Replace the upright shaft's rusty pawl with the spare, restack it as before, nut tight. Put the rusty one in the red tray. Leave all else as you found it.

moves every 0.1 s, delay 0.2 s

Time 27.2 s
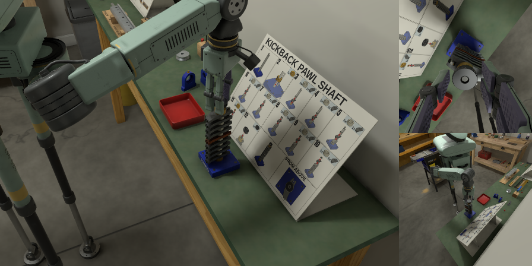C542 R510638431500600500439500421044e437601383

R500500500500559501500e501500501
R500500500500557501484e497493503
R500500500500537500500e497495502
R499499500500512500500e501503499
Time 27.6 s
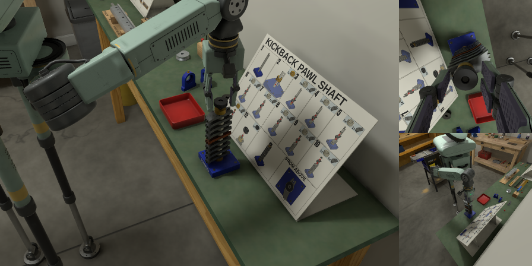C542 R510638431500600500400500498044e437601383

R500500500500479500500
R500500500500453500500
R500500500500443500500
R500500500500440500495
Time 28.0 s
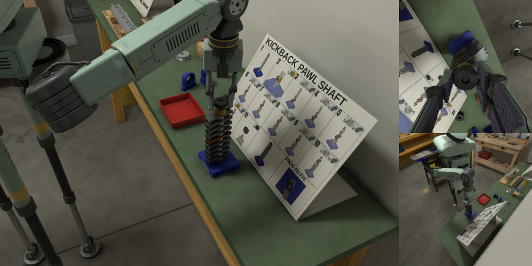C542 R510638431500600500400500497032e437602383

R499500500500440500500e508514497
R499500500500440500500e501503499
R499500500500441500500e498498500
R499500499500440500500e499500499
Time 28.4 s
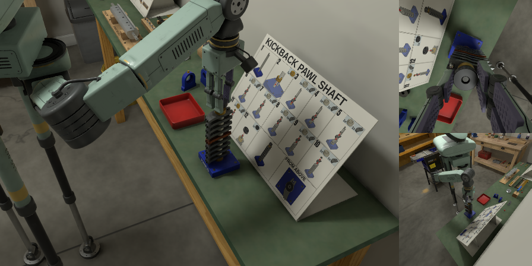C542 R510638431500600500440500420032e442609381

R499500499500440500500e497498499
R499500499500441500500e498500499
R499500499500441500500e498499500
R499500499500439500500e501503499
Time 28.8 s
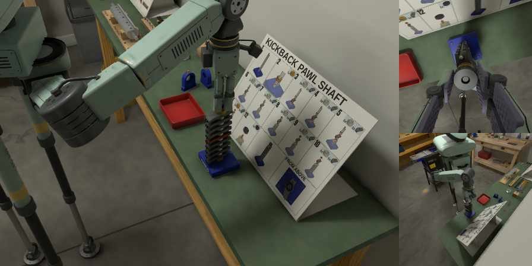C542 R510638431500600500524500403032e441609382

R499500499500440500500e500501499
R499500498500440500500e500500500
R499500498500441500500e499499500
R500500498499440500500e498498500
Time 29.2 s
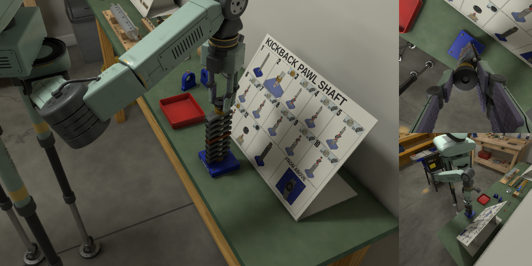C542 R510638431500600500591500459032e442609381

R500500498499439500500e500500500
R500500498500441500500e498498500
R500500499500441500500e499499500
R500500499499439499500e499498500
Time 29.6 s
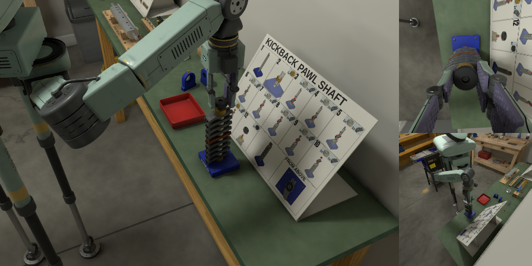C542 R510638431500600500589500545032e442610381

R500500499499439499500e499498500
R500500499500444500514e499498500
R500500499500464500512
R500500499500485500500
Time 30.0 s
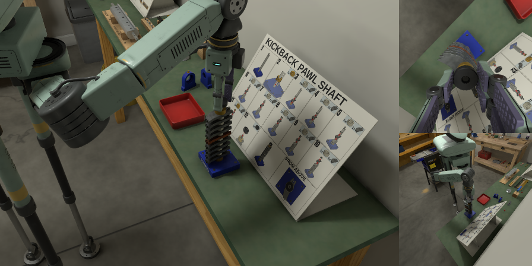C542 R510637431500600500521500598032e441609381

R500500500500496500500
hold
hold
hold
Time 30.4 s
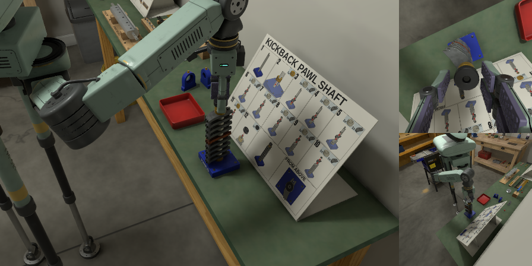C542 R510637431500600500498500600044e442610381

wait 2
R500500500500525500500
R500500500500550500500e489480504
R500500501500558500500
R500500500500560500500
R500500500500560500500e494490503
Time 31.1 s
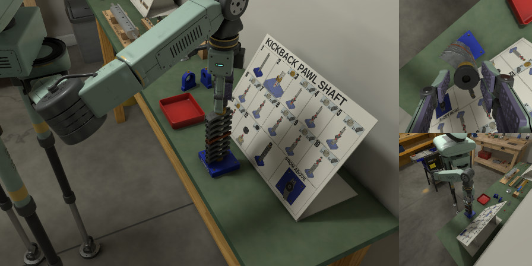C542 R510638431500600500533500595044e439606382

R500499500500560500500e501503499
R500500500501559500500e500501500
R500500500501559500500e499499500
R500500500500561500500e501502499
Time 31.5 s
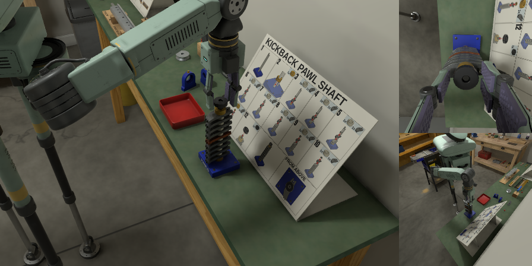C542 R510637431500600500594500533044e437601383

R500500500500560500500e500499500
R500500500500560500500e500500500
R500500500500560500500e501503499
R500500500500560500500e500499501
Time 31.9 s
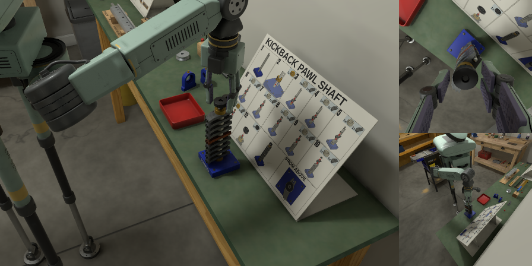C542 R510638431500600500585500447044e437601383

R500500500500559500500e500500500
R500500500500560500500e501501500
R500500500501559500500e500499500
R500500500500560500500e500500500
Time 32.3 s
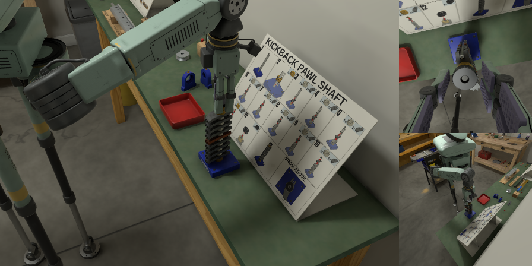C542 R510637431500600500512500401044e437601383

R500500500500559500500e500500500
R500500500500559500500e500500500
R500500500500559500500e500500500
R500500500500560500500e500499501
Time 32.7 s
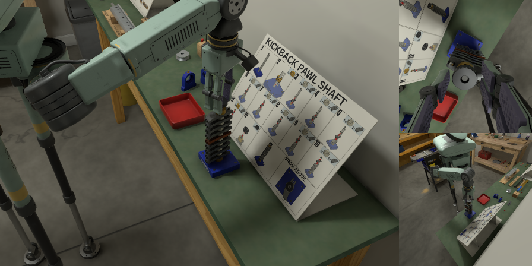C542 R510638431500600500430500429044e437601383

R500500500501557500484e501502500
R500500500501536500500
R500500499500511500500e502503499
R500500500500479500500
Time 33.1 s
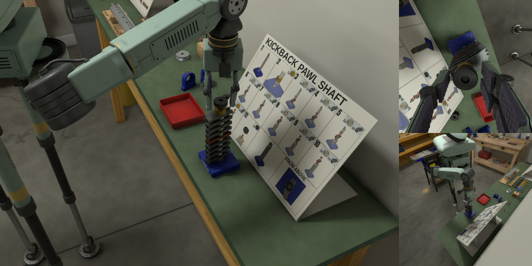C542 R510637431500600500400500508044e437601383

R500500500500453500500
R500500500500442500500
R499500500499439500495e508513498
R499500500500440500500e505507499
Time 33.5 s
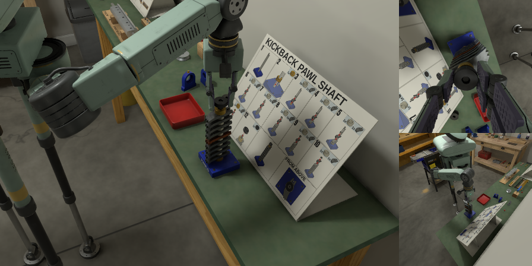C542 R510637431500600500401501487032e439605382

R499500500500440500500e503503500
R499500500500441500500e502503500
R499500500500440500500e498498500
R499500499500439500500e499500499
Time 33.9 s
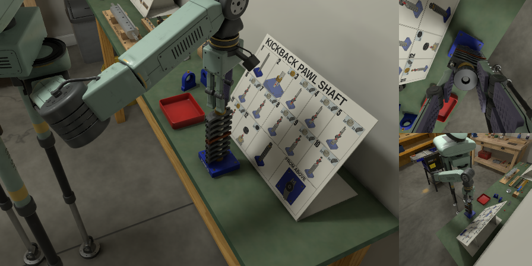C542 R510637431500600500449500414032e441609381

R499500499500440500500e498499499
R499500499499440500500e498499500
R499500499499441500500e499500500
R499500498500440500500e498498500
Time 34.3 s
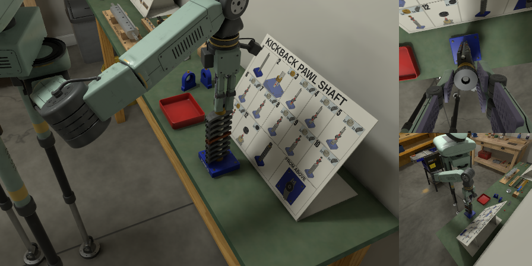C542 R510637431500600501536501407032e442609382

R499500498500440500500e499501499
R500500498499440500500e498498500
R500500498499440500500e501502499
R500500498500441500500e499500499
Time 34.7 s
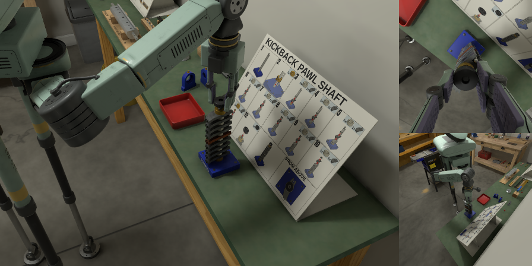C542 R510637431500600501595500469032e441609382

R500500498500439500500e500500500
R500500498500440499500e499500500
R501500498499440499500e498498500
R501500499499440499500e500500500
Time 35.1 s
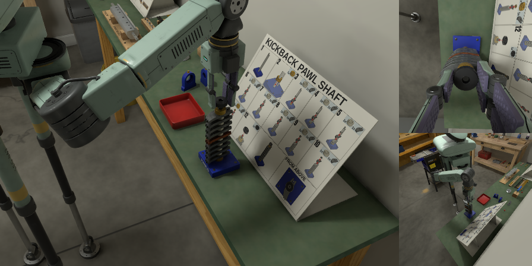C542 R510637431500600501584500554032e442609381

R501500499500444500514e497496500
R501500499500464500512
R501500499500484499500e498497500
hold
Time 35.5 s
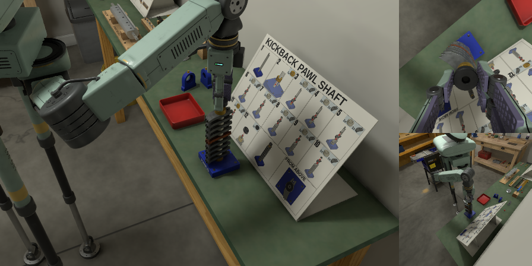C542 R510637431500600501512499599032e441609382

hold
hold
hold
hold
